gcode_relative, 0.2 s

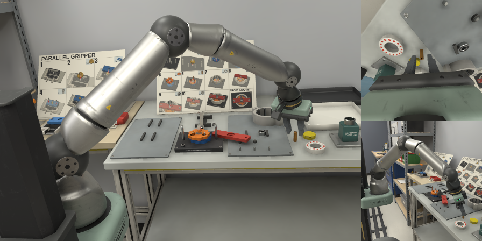R 415 -592 36, 32 -19 -93, 50 87 0, 30. Base. Camera -603 -403 518, 91 16 -39, 14 -99 -10

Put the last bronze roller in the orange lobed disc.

G91 G1 X0.0 Y0.0 Z0.0 A0.0 B0.0 C0.0 S0.0
